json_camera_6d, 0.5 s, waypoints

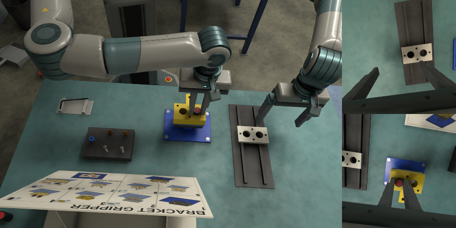R 81 -13 763, -4 51 86, -100 -6 -1, 23. L 340 23 784, -3 51 86, -100 -6 -1, 116. Base. Camera 756, 3 -51 -86
{"right": {"position": [0.081, -0.013, 0.763], "rotation": [-0.043, 0.858, -0.513, -0.998, -0.055, -0.009], "gripper": 0.023}, "left": {"position": [0.340, 0.023, 0.784], "rotation": [-0.048, 0.856, -0.514, -0.998, -0.059, -0.005], "gripper": 0.116}, "base": [0.000, 0.000, 0.000]}

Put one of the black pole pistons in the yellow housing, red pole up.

{"right": {"position": [0.081, -0.012, 0.765], "rotation": [-0.043, 0.858, -0.512, -0.998, -0.056, -0.010], "gripper": 0.038}, "left": {"position": [0.340, 0.023, 0.783], "rotation": [-0.049, 0.856, -0.514, -0.998, -0.060, -0.005], "gripper": 0.116}, "base": [0.000, 0.000, 0.000]}
